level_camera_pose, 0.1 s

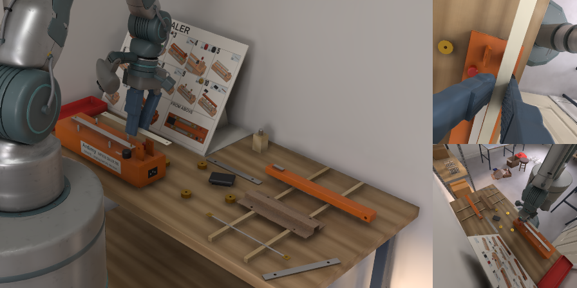R -165 766 1498, -15 97 -17, -66 -23 -72, 14. Base. Camera 895, 2 47 88, 100 -4 0
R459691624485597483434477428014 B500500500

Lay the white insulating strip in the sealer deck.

R451691634485597483434477428010
